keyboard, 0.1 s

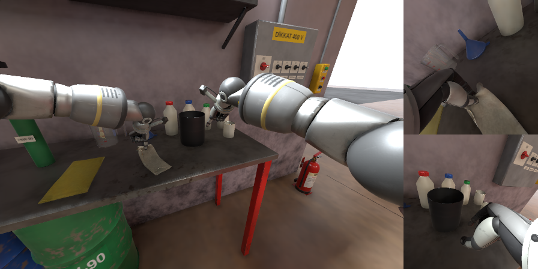R 32 179 529, -44 86 25, 36 -9 93, 15, tips 12 20 104, 13 59 105, 6 37 63, -9 34 56, -18 33 50. L -254 294 531, 0 100 1, 69 1 -72, 0, tips 12 -31 106, 14 -44 106, 5 -38 53, -8 -35 48, -18 -35 43. Head 24 24. Camera 1250, 0 41 91, 100 0 0

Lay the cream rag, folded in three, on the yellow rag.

L> r1 s1
